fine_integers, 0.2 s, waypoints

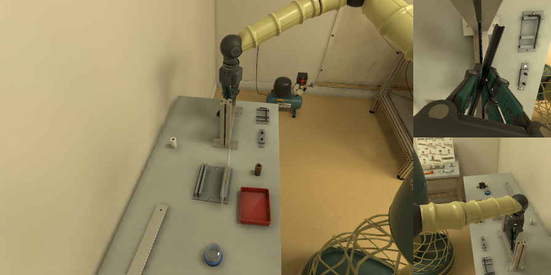R 779 -341 151, 0 0 -100, -99 14 0, 12. Base. Camera 530 510 799, 28 -65 -71, -93 -36 -3
77867,-34074,15096,-20585,23726,-20,1215,0,0,0

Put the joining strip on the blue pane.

77985,-33974,14669,-22950,21344,-94,0,20,1,-2
